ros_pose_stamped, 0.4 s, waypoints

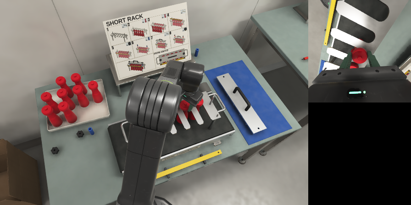R 380 -435 228, -1 0 -100, 94 34 -1, 47. Base. Camera 40 -63 1082, 42 -26 -87, -51 -86 1
pose: {position: {x: 0.3802, y: -0.4350, z: 0.2283}, orientation: {x: -0.573, y: -0.820, z: 0.003, w: 0.001}}
gripper: {position: 0.0474}
base: {forward: 0.0000, left: 0.0000, turn_left: 0.000}

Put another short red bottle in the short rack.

pose: {position: {x: 0.3810, y: -0.4361, z: 0.2262}, orientation: {x: -0.572, y: -0.820, z: 0.002, w: 0.000}}
gripper: {position: 0.0644}
base: {forward: 0.0000, left: 0.0001, turn_left: 0.000}
